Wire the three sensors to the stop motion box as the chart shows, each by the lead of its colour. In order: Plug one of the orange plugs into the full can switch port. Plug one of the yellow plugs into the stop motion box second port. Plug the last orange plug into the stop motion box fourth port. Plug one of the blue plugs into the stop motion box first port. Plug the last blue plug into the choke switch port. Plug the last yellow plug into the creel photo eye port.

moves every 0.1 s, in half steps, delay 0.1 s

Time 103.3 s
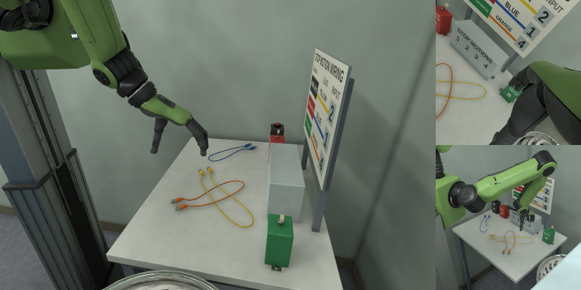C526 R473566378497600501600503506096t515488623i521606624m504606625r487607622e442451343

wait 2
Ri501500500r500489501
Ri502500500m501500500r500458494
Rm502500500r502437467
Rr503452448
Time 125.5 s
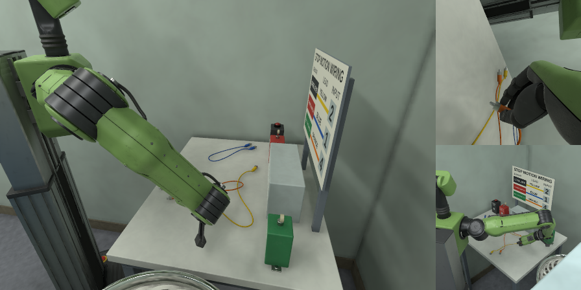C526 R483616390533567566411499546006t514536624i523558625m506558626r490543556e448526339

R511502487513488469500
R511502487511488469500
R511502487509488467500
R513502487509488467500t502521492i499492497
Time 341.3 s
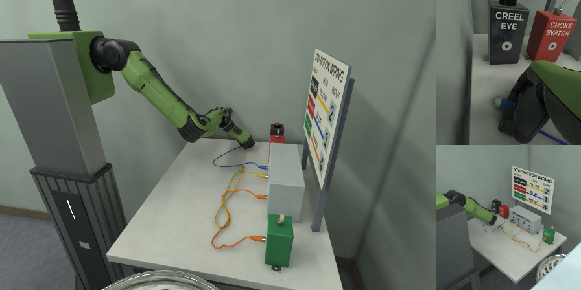C526 R531638520526590535577502436002t518534606i518558607m506543571r490541563e473581452

Rt500502499m500500497
Rm500500497r500500497
R500498500m500500497r500501498
R500490500i500496498r500501498e500490500
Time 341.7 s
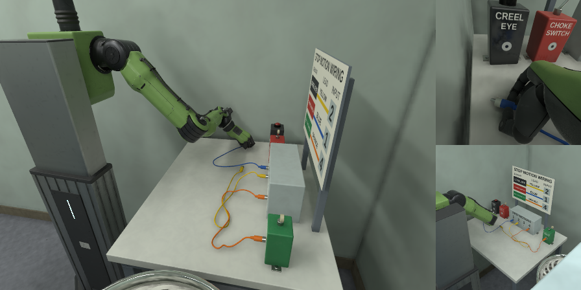C526 R532637520526590535577502436002t518534606i519558608m506543567r490541559e474581452

R500476500e500476500
R500460500e500462500
R500448500e502454500
R500442500e504450498
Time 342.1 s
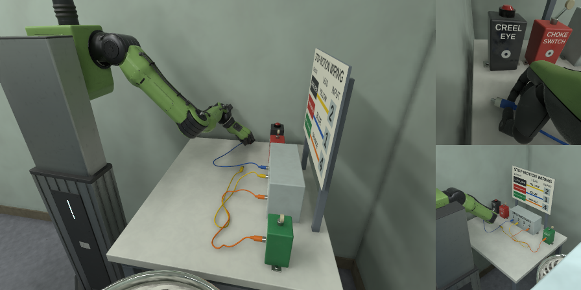C526 R532630520527590535577502436002t518534606i518558608m506543566r490542558e474574452

R500448498e502452498
R500454498e500454498
R500452500e500454500
R498452500e500454500
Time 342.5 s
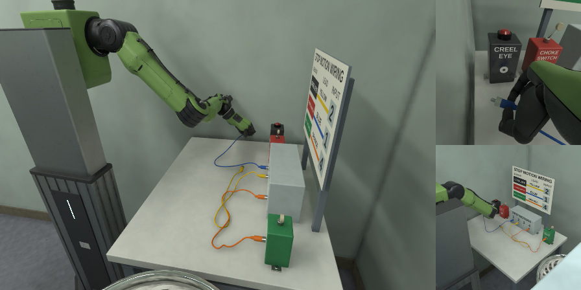C526 R532619520527590535577502436002t518534606i518558608m506543566r490542558e474563452

R498452500e500454500
R500460500e498456500
R500472500e496464500
hold
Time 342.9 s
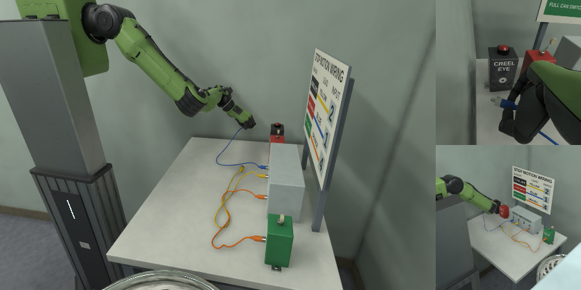C526 R532611520526590535577502437002t518534606i518558608m506543566r490542558e474554452

R500498500
hold
hold
hold
R497498490496504500500t501502499i501495498m500501499
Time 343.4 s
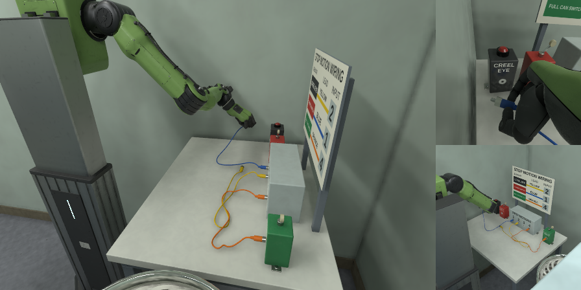C526 R532611520526590535577502436002t518534606i518558608m506543566r490542558e473554452

R494500478492508501500t501503499r500501499
R491502469490512501500i501494497m500501498r500501498
R491504463490518503500m500501498
R492508459488524503500
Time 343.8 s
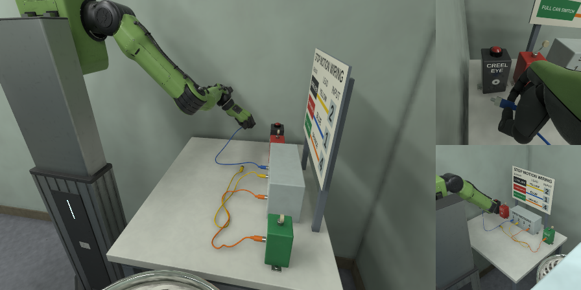C526 R530611515528592528573499431002t518533606i518558608m506545564r490543557e473554451

R494510456488530503500
R498510460490532503500
R499510468494532501500
R499512470494534501500
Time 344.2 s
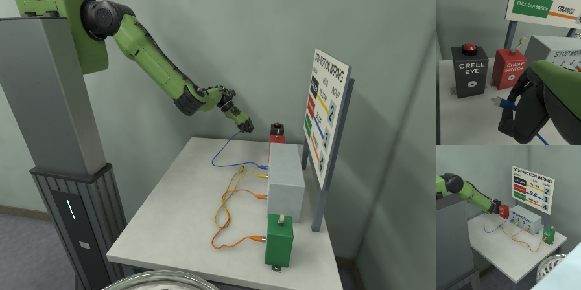C526 R530613505531594515557495418003t518533606i518558608m506545563r490543556e472556454

R499512470494534501500
R502512474496534500500
R502512476496532498500
R502512478496532498500
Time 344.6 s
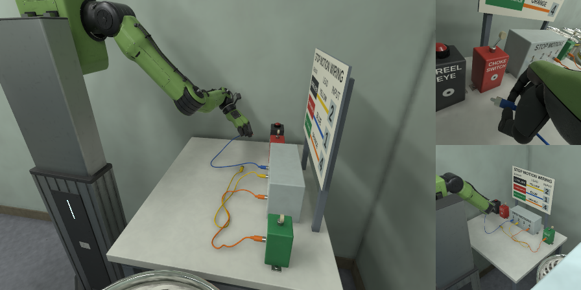C526 R530616499533594504535492407003t518533606i518558608m506545563r490543556e471557460

R502512478496532498500
R502514478496534496500
R502518478498534496500
R502518478497532494500
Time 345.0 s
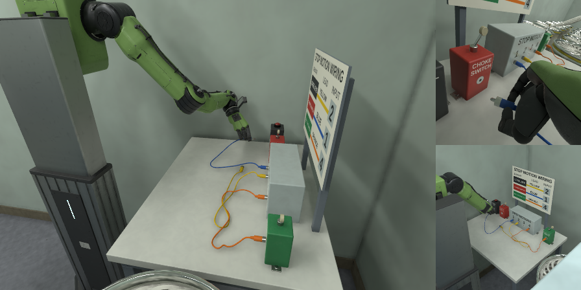C526 R530619494535594493511489401003t518533606i518558608m506545563r490543556e471558467

R504518478497530492500
R508518477499528490500
R512520477501524490500
R514522481503516490500
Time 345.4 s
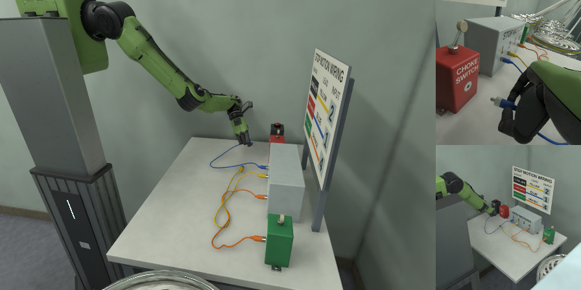C526 R532623489538591485489488401003t518533606i518558608m506545563r490543556e472557473

R515520485505508491500
R509512491504504496500
hold
hold
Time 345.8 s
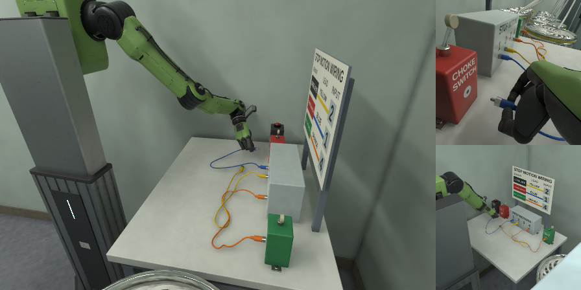C526 R535627486541590484482491402003t518533606i518558608m506545563r490543556e472557474

hold
R502500498
R508500497
R514500497502498500500
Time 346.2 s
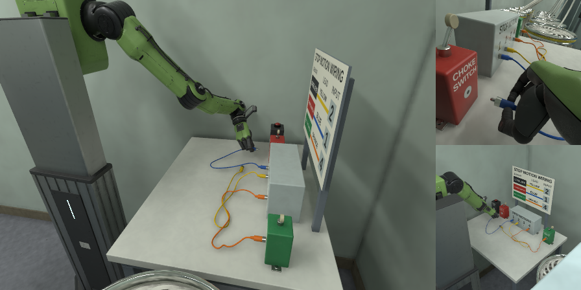C526 R535627486541590485482491402003t518533606i518558608m506545563r490543556e472556474

R518500496
R520500494502498502500
R520500494
R520498496502498500500
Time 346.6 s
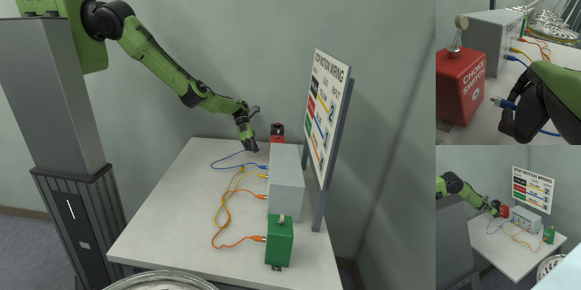C526 R539627485540590486484492402003t518533606i518558608m506545563r490543556e474555476

R518498496
R516500497502500500500
R512500497502500500500
R508500499
